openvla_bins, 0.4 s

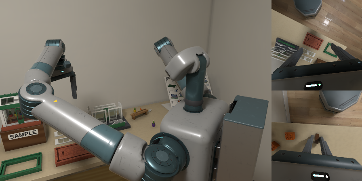R 342 264 1404, 3 94 35, -96 12 -26, 31. L -352 51 1021, 2 94 35, -55 30 -78, 128. Base. Camera 1561, -2 -94 -35

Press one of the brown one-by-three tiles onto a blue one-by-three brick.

128 124 127 128 128 128 1 128 128 128 128 128 128 255 128 128 128
